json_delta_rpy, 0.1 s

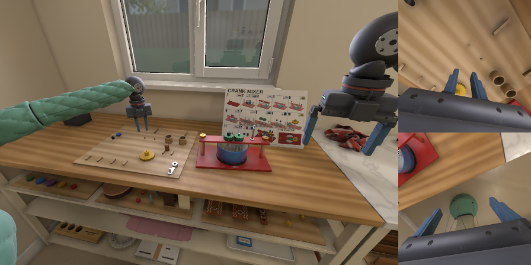R 556 -146 261, 0 0 -100, 0 -100 0, 110. L 699 565 102, 0 0 -100, 68 -73 0, 28. Base. Camera 145 37 462, 82 33 -48, 37 -93 0

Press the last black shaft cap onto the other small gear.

{"left": {"position": {"x": -2.9, "y": 22.4, "z": -4.5}, "rotation": {"roll": -0.2, "pitch": -0.3, "yaw": -1.7}}}
